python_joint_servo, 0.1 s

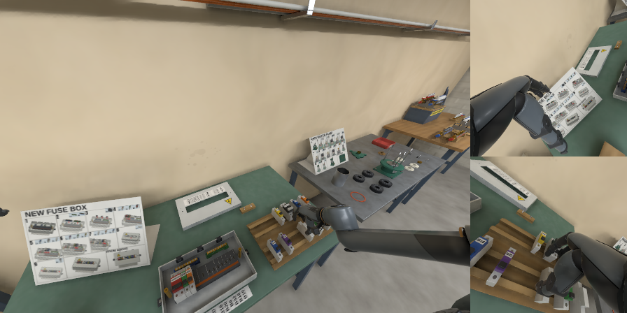R joints 4 96 -54 113 9 -16 83, 453 -408 964, 0 0 -100, 100 8 0, 36, tips 17 10 124, 27 82 125, 6 44 75, -13 40 66. L joints -21 73 49 122 91 -84 2, 430 465 1302, 0 0 -100, -97 26 0, 96, tips 17 13 122, 29 -106 123, 6 -107 125, -18 -107 121. Torso joints 832. Base. Head -14 34. Camera 136 -22 1605, 80 -20 -56, -25 -97 0
right.servo_j([0.075, 1.671, -0.951, 1.974, 0.153, -0.287, 1.441])
right.gripper.move(0.036)
right.move_thumb(0.017, 0.010, 0.124)
right.move_index(0.027, 0.082, 0.125)
right.move_middle(0.006, 0.044, 0.075)
right.move_ring(-0.013, 0.040, 0.066)
left.servo_j([-0.371, 1.281, 0.855, 2.130, 1.583, -1.471, 0.030])
left.gripper.move(0.096)
left.move_thumb(0.017, 0.013, 0.122)
left.move_index(0.029, -0.106, 0.123)
left.move_middle(0.006, -0.107, 0.125)
left.move_ring(-0.018, -0.107, 0.121)
torso.move(0.832)
base.move(0.000, 0.000, 0.000)
head.move(-0.250, 0.599)

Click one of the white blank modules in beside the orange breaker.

right.servo_j([0.078, 1.656, -0.964, 1.863, 0.180, -0.190, 1.403])
right.move_middle(0.006, 0.043, 0.074)
head.move(-0.251, 0.598)
